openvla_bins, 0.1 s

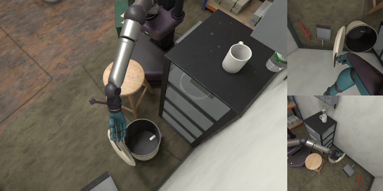R -141 208 895, 5 96 -29, 4 29 96, 96, tips 15 -12 123, 21 106 124, 4 106 125, -13 107 122, -28 104 102. Camera 1565, -4 -40 -91

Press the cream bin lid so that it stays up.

128 128 128 128 128 128 255 128 128 128 128 128 128 128 128 128 128 128 128 128 128 128
